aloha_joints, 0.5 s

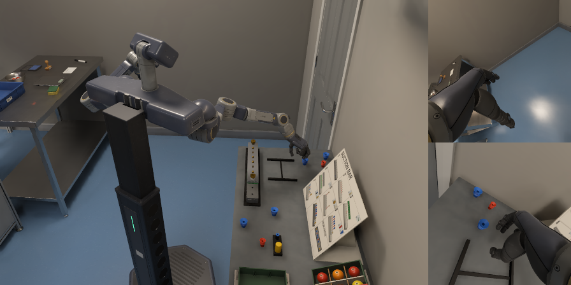R joints -12 76 104 47 -119 -43 52, 628 -415 934, 0 1 -100, 31 -95 -1, 44, tips 15 17 124, 24 77 126, 6 76 125, -10 40 66, -22 39 59. L joints 85 76 -60 109 56 -98 43, 426 451 1184, 0 -1 -100, -82 -57 0, 96, tips 15 12 123, 21 -106 124, 4 -106 125, -13 -107 122, -28 -104 102. Torso joints 690. Base. Camera -813 -926 2023, 67 49 -56, 58 -81 -2
[1.479, 1.327, -1.040, 1.902, 0.980, -1.703, 0.756, 1.00, 0.015, 0.012, 0.123, 0.021, -0.106, 0.124, 0.004, -0.106, 0.125, -0.013, -0.107, 0.122, -0.028, -0.104, 0.102, -0.216, 1.331, 1.822, 0.827, -2.083, -0.747, 0.914, 0.46, 0.015, 0.017, 0.124, 0.024, 0.077, 0.126, 0.006, 0.076, 0.125, -0.010, 0.040, 0.066, -0.022, 0.039, 0.059, 0.690, 0.000, 0.000, 0.000]

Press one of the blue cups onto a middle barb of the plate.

[1.481, 1.324, -1.043, 1.903, 0.978, -1.701, 0.756, 1.00, 0.015, 0.012, 0.123, 0.021, -0.106, 0.124, 0.004, -0.106, 0.125, -0.013, -0.107, 0.122, -0.028, -0.104, 0.102, -0.016, 1.313, 1.921, 0.591, -2.074, -0.565, 0.574, 0.46, 0.015, 0.017, 0.124, 0.024, 0.076, 0.125, 0.006, 0.076, 0.125, -0.010, 0.040, 0.066, -0.021, 0.039, 0.059, 0.691, 0.000, 0.000, 0.000]
